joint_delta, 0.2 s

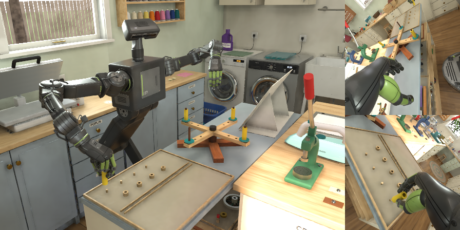R joints 51 101 -60 77 131 -62 -60, 359 -602 90, 0 1 -100, 89 46 0, 13, tips 15 33 124, 23 60 125, 6 62 125, -10 41 59, -21 41 53. L joints 102 91 -76 125 121 -78 -24, 316 288 206, -1 0 -100, -46 89 0, 72, tips 15 -3 124, 21 -90 125, 4 -90 126, -12 -91 121, -28 -93 108. Torso joints 401. Base. Camera 1088 -1209 663, -54 76 -36, 82 57 -2

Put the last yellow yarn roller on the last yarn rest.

R506502541498477462529487t500504499i500499499m500497499r500500500l500500500 L500500500500500500500499t500500501i500500501m500500500r500500500l500500500 B500500500
